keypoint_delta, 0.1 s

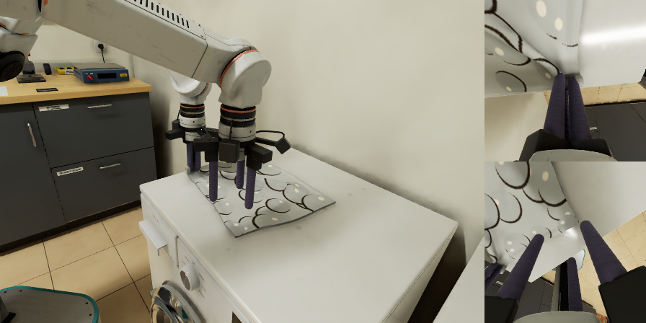R 1 306 466, 0 100 1, 70 0 -71, 69. L -119 367 694, 0 100 0, -71 0 -71, 9. Camera 406, 3 44 90, 100 -6 0

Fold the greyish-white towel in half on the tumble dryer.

R504505503 L500500500503500503497500497
